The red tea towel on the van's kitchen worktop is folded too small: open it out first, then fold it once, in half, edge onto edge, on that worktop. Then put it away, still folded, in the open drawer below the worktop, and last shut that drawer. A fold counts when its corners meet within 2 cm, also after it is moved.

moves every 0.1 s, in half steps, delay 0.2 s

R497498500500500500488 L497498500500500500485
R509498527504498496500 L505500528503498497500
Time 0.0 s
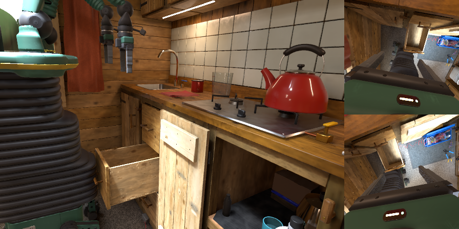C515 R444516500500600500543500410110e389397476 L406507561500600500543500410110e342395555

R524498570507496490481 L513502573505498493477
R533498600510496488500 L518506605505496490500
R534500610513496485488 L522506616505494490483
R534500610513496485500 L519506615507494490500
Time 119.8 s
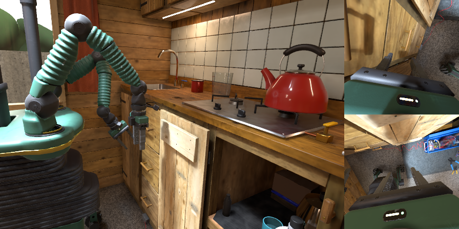C515 R464599474500600500551500414061e415475446 L440627547549582529429557458060e394500556

done
